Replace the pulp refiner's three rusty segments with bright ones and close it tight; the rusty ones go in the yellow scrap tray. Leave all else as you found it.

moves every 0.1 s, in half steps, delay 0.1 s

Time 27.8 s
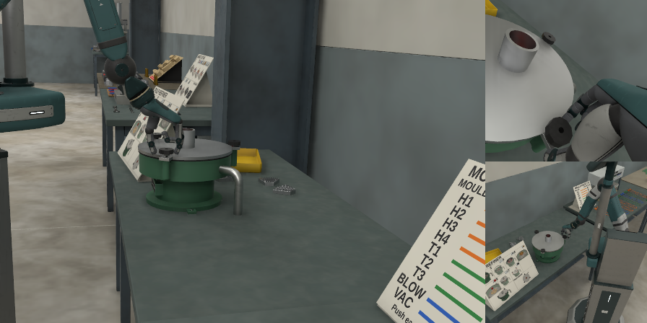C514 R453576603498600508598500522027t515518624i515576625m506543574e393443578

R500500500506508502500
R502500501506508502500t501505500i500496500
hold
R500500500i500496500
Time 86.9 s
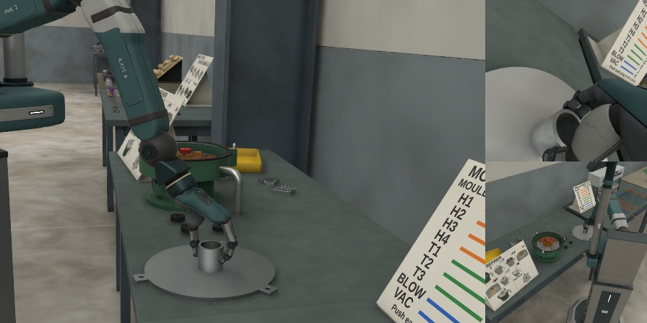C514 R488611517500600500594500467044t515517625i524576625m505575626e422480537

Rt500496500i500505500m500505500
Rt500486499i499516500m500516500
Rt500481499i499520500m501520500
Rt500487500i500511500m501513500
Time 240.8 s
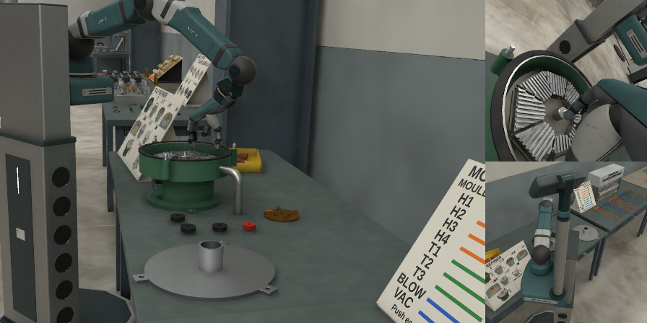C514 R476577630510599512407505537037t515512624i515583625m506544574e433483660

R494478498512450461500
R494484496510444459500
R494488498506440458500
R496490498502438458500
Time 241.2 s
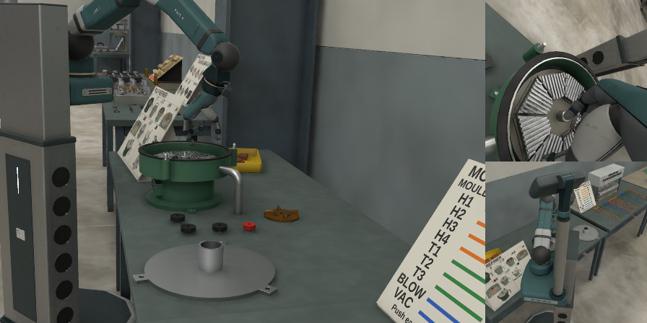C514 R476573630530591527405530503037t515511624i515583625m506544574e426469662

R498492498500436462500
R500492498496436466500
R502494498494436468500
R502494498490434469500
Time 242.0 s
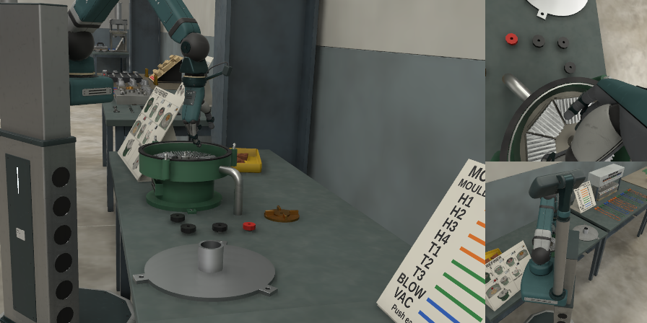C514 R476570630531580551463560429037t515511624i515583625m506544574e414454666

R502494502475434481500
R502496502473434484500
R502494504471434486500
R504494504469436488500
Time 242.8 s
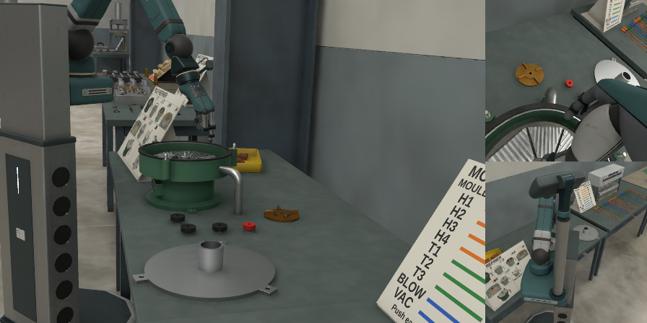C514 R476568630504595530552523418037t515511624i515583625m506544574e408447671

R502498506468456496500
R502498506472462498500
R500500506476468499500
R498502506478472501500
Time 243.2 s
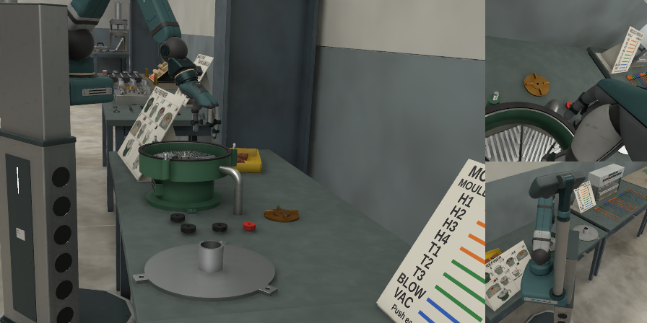C514 R476568630500600508576505435037t515511624i515583625m506544574e407445673

R500500504486484499500
R500500502
hold
R500500500500500500500
hold
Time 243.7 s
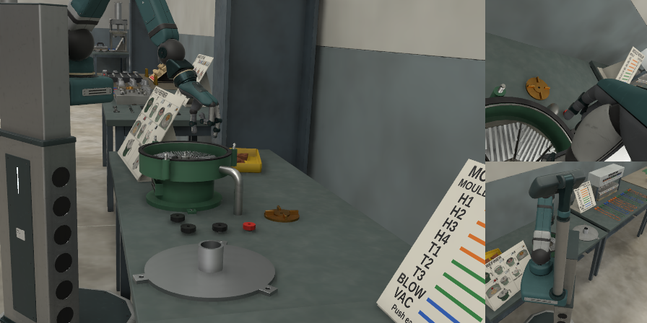C514 R476568630500600500582500442037t515511624i515583625m506544574e407445674

B499500500
B494500506
B485500517
B473499528
R498500498 B463499534
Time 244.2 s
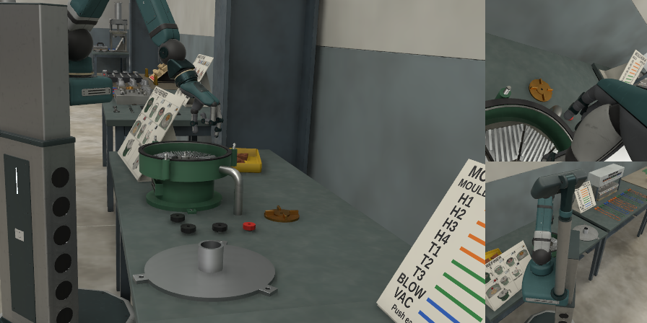C514 R477568633500600500584500445037t515511624i515583625m506544574e406444674

B453499542
B445499552
R500500500 B439498563
B434497571
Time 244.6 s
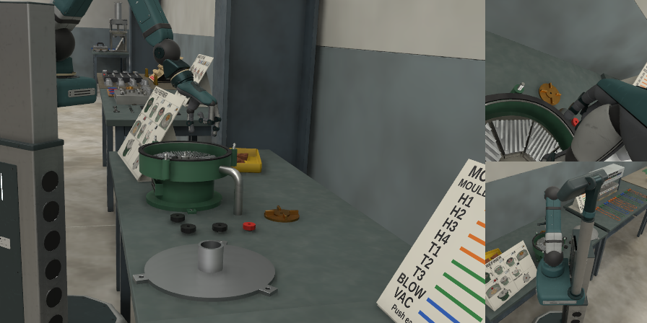C514 R474568635500600500591500458037t515511624i515583625m506544574e398445665

B431497575
R502500501 B431497576
B432497578
B435497576
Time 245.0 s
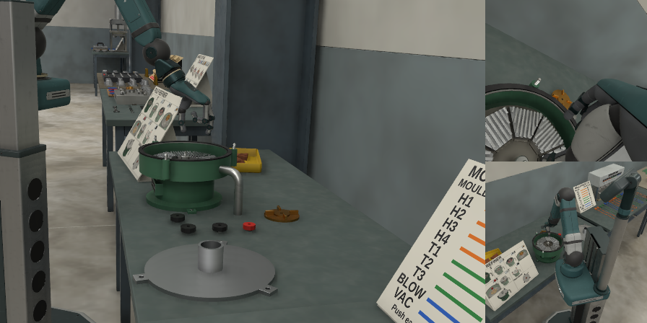C514 R469568636500600500598500478037t515511624i515583625m506544574e388445650

B439497571
R500500500 B445497565
B454498555
B463499543
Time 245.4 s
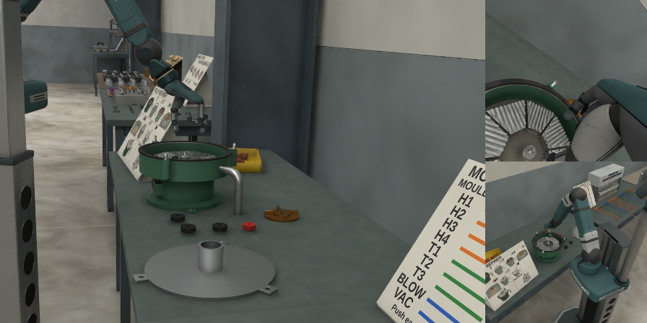C514 R464568638500600500600500499037t515511624i515583625m506544574e382445636

B473500532
R500500500 B484500520
B493500507
R501500501 B492500493
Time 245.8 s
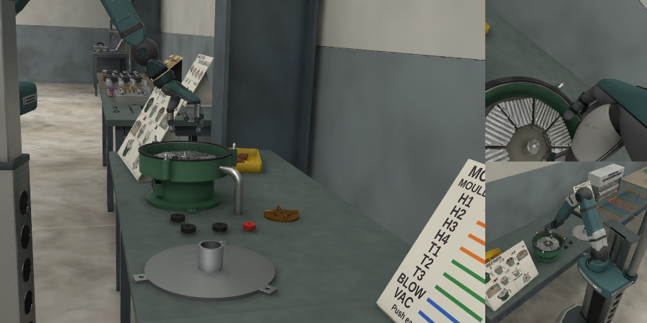C514 R462568638500600500600500508037t515511624i515583625m506544574e381444628

B482500480
B469501466
R500500492 B458502452
B450503441
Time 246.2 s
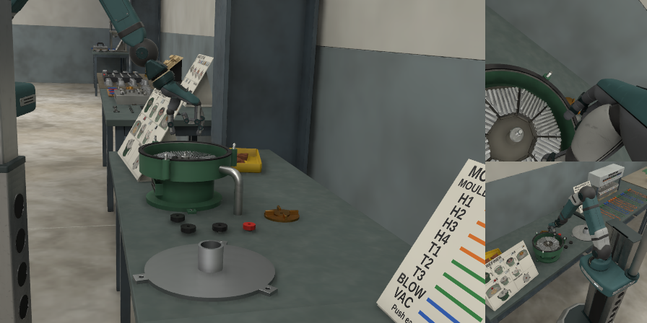C514 R463568625500600500600500503037t515511624i515583625m506544574e382445619

R500500500 B442504433
B436505427
B432505423
B430505422
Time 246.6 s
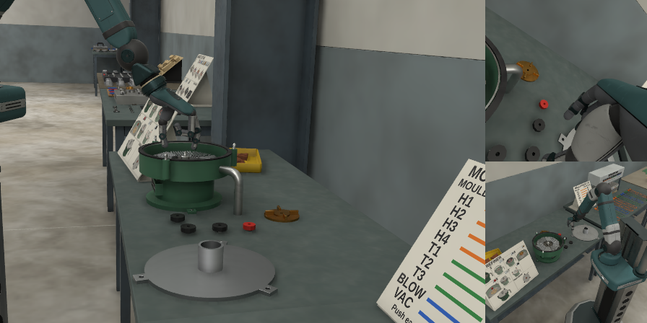C514 R463568577500600500599500484037t515511624i515583625m506544574e382445586

B430505422
R498498499 B433505424
B438505429
B445504438
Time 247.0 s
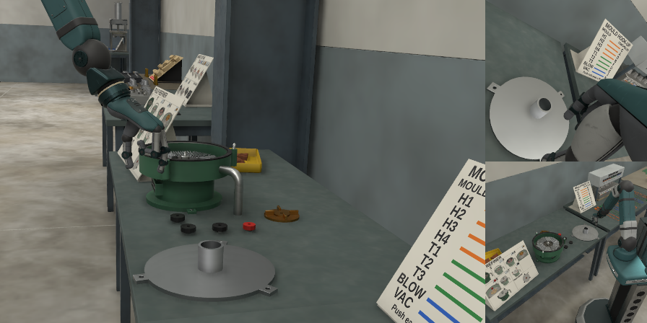C514 R450568519500600500593500463037t515511624i515583625m506544574e373445547

B453503448
R500500502 B462502460
B472502471
B484501484
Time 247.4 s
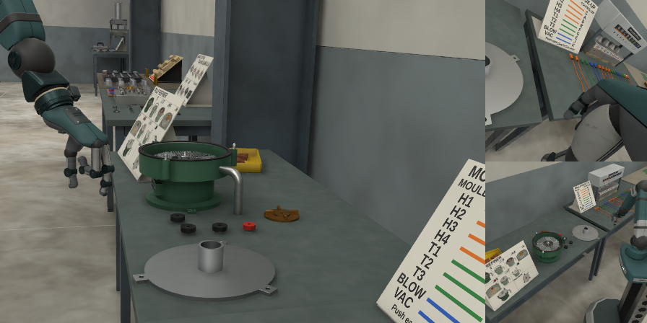C514 R434568481500600500585500448037t515511624i515583625m506544574e362445521

R502500504 B497501492
B508501487
B517500470
R500500498 B525500452
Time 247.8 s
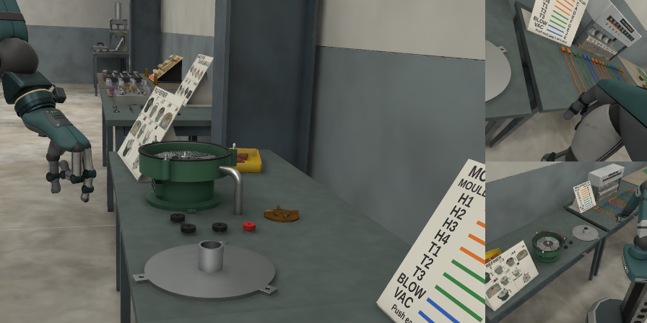C514 R430568475500600500584500445037t515511624i515583625m506544574e360445517

B532499438
R500500500 B537498429
B540498422
B542497421
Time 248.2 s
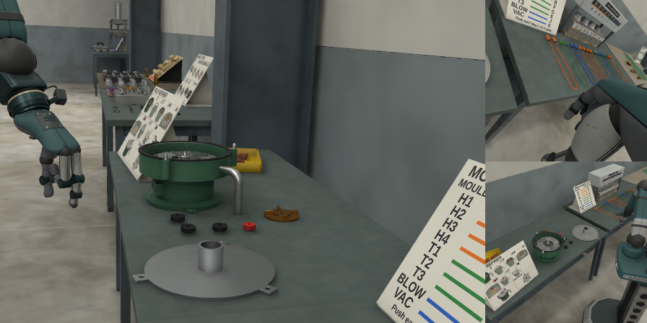C514 R428568467500600500574500433037t515511624i515583625m506544574e365445519

R500500498 B541497422
B538497428
B533498438
B526498452
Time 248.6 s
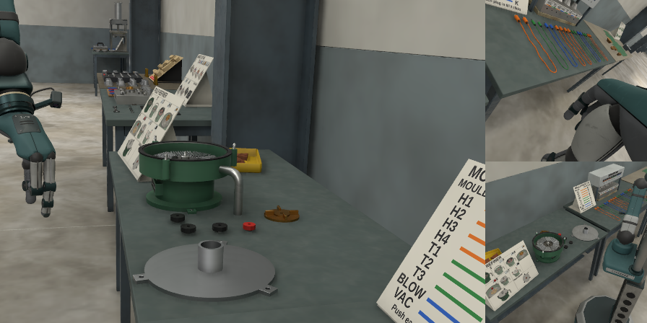C514 R423568456500600500559500419037t515511624i515583625m506544574e372445520

R500500500 B518499467
B509499483
R500500500
R498500501
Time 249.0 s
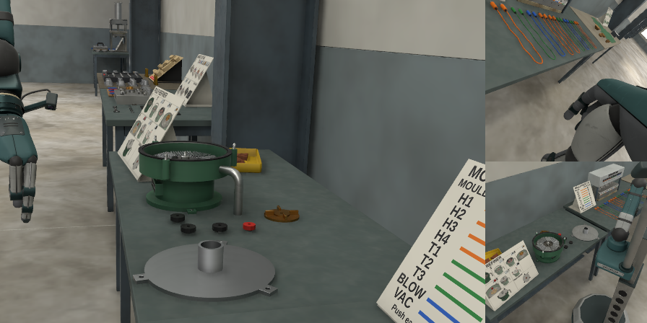C514 R419568451500600500550500413037t515511624i515583625m506544574e375445520

hold
hold
hold
R500500500
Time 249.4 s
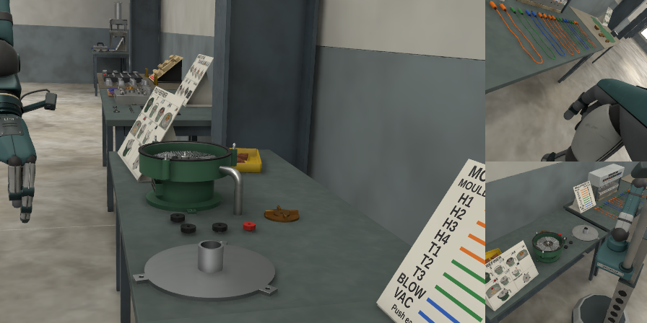C514 R419568451500600500550500413037t515511624i515583625m506544574e375445520

hold
hold
hold
R510502515500496500500t500499500 B500500500
R521508532500492500500t500498500i500501500
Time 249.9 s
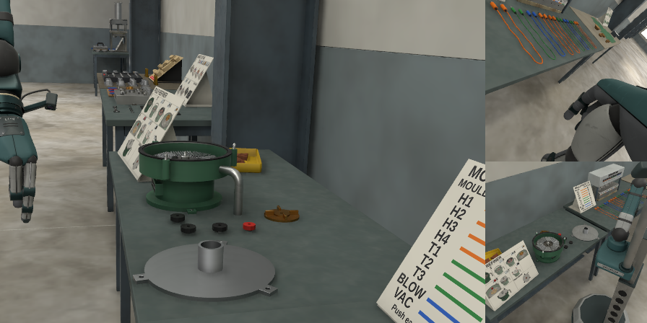C514 R419568451500600500550500413037t515511624i515583625m506544574e375445520

R538514554500488500500
R550520568500484500500t500497500i500503500
R558526582500480500500
R563530596500476500500t500496500i500503500
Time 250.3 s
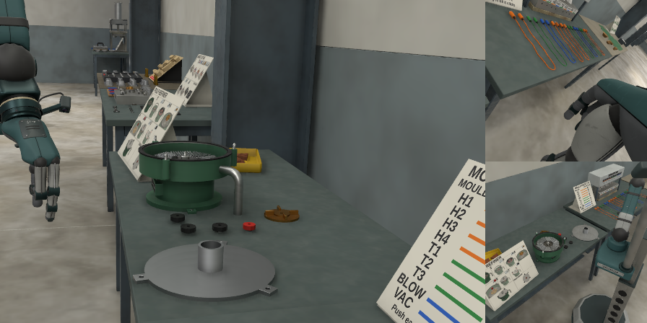C514 R426570461500600500557500418040t515509624i515584625m506544574e379444523

R571528603502474499500
R574524602502474499500t500497500i500503500
R574522602502472499500
R573522605502472499500t500497500i500503500
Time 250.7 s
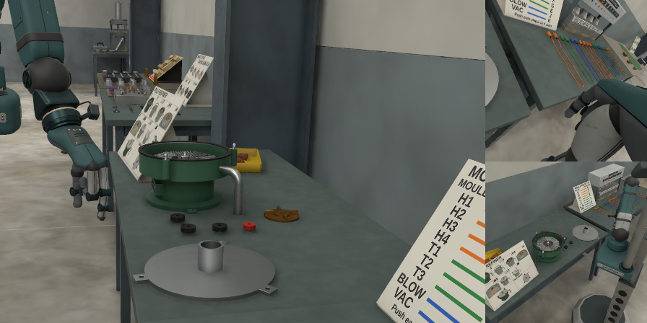C514 R439576480500600500571500429045t515506624i515587625m506544574e387446527

R575524608501472497500
R575528610501472497500t500497500i500503500
R575526610502472499500
R575524610502472499500t500497500i500503500
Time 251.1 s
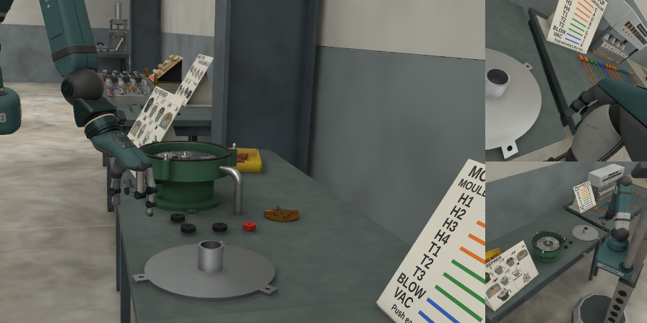C514 R454581501501600500584500445049t515503624i515591625m506544574e396448533

R575520610502472499500
R572518607502474499500t500497500i500503500
R573520604502474499500
R575524604502476499500t500497500i500503500
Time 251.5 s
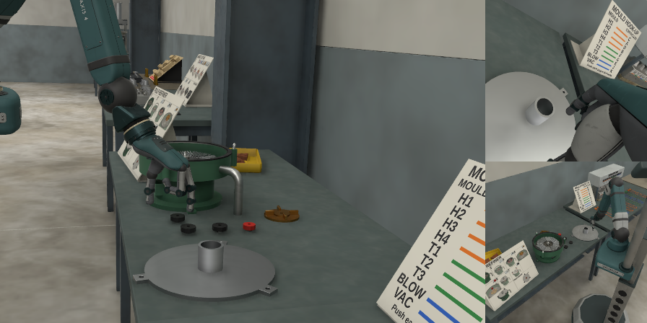C514 R468586522500600501593500463054t515500624i515594625m506544574e406453542

R576524606502476499500
R574522606501476497500t500497500i500503500
R575524608501478497500
R577526607502480499500t500497500i500502500
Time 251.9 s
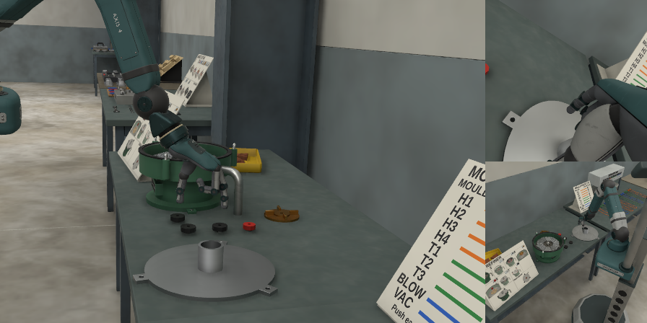C514 R483590543500600502598500480059t515497624i515598625m506544574e415459551

R578528611502480499500
R579528613502480499500t501497500i501502500
R575526615502482499500
R572524612502482499500t500498499i500503499
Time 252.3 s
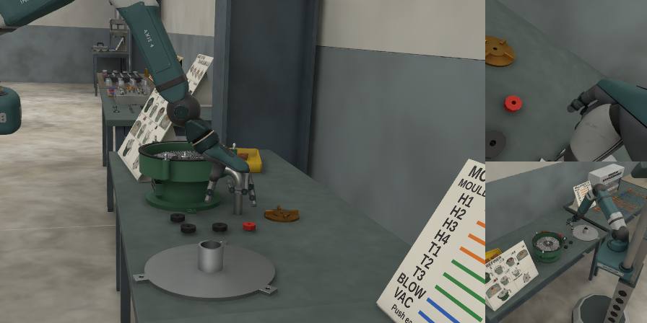C514 R499596564499600503600501494064t515493624i515600625m506544574e423469562

R570520608501484497500
R569518606501484497500t500497499i500503499
R569520606501486497500
R568522602502488499500t500497500i500504499
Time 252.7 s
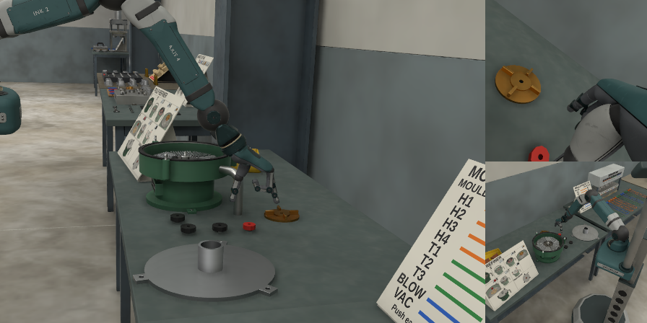C514 R513601586499600504600501507066t515491624i515601625m506544574e429481572

R562520592502490499500
R555518579501490497500t500499500i500502499
R541514561501492497500
R530512544
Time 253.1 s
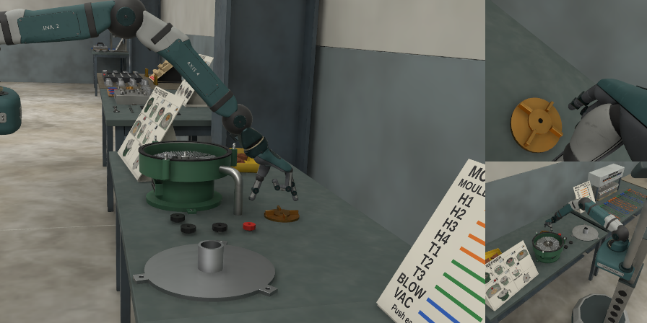C514 R526605605498600504599501515071t515488623i515605624m506544574e432496581

R518506525
hold
hold
hold
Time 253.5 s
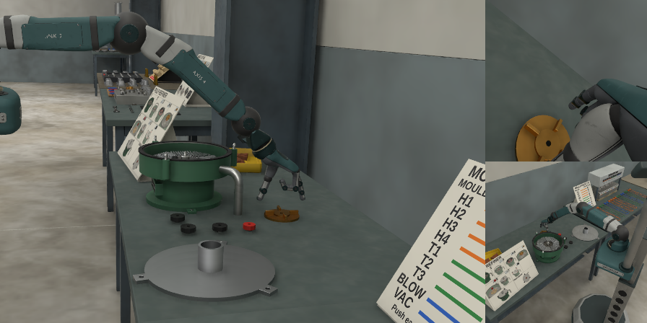C514 R530607612499600505599500517072t515488623i515605623m506544574e433504583

hold
hold
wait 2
R502512495
R503524490
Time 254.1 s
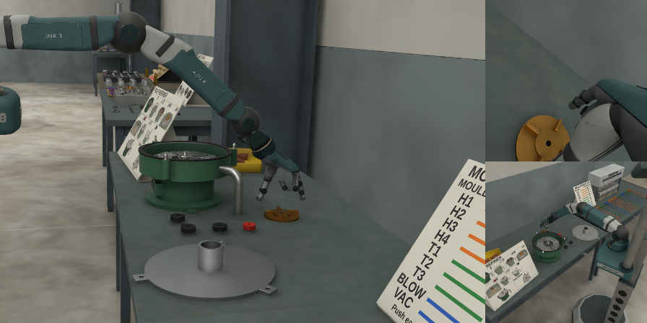C514 R530607611499600505599500517072t515488623i515605623m506544574e433503583

R500534489
R500536494
R501534497
R502528499
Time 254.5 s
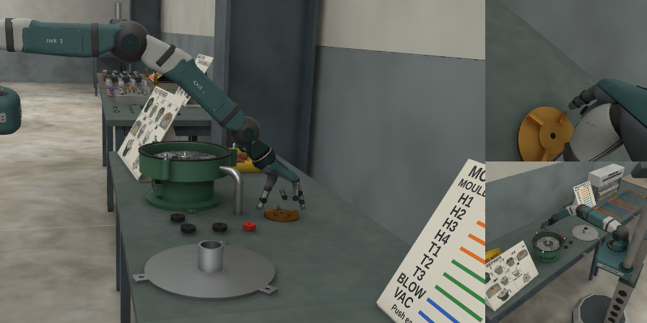C514 R530614610499600505599500517072t515488623i515605623m506544574e433509582

R500516500
R498506501500498500500
hold
hold
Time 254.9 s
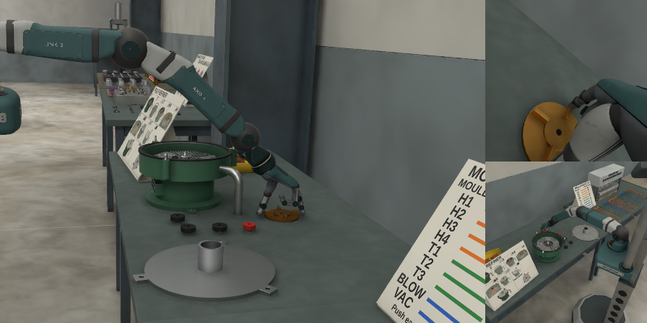C514 R530617610499600504599500517072t515488623i515605623m506544574e434512583

R502500499500500500500
hold
hold
Rt500511501i500489502
Rt500513503i500483504m500500499
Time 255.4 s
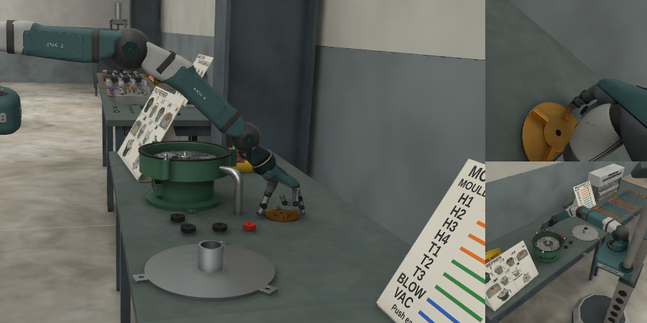C514 R531617610499600504599500517072t515488623i515605623m506544574e434513582

Rt500504501i500492501m500500501
Rt500512503i500485502m500500499
Rt501531504i502467501m500500497
Rt501550500i503450496
